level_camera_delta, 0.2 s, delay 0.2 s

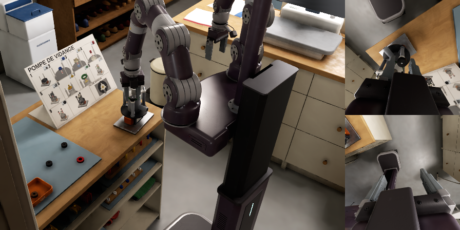R 246 850 1540, 0 100 0, 67 0 74, 94. L -115 986 1358, 0 100 0, -96 0 -28, 39. Base. Camera 1159, 4 62 78, 100 -6 0

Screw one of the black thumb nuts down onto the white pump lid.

R500500500500500500500 L500500500499500500461 B500500500
